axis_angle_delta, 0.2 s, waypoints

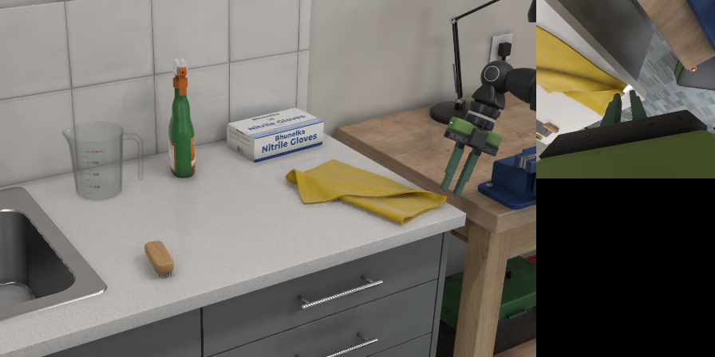R 573 -174 952, 27 37 -89, -92 -18 -36, 19. Camera 572 1633 1777, 20 -89 -42, -97 -23 2

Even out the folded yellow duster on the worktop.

position: 2.7 0.5 2.6; rotation: 0.47 -0.83 0.29 11.9
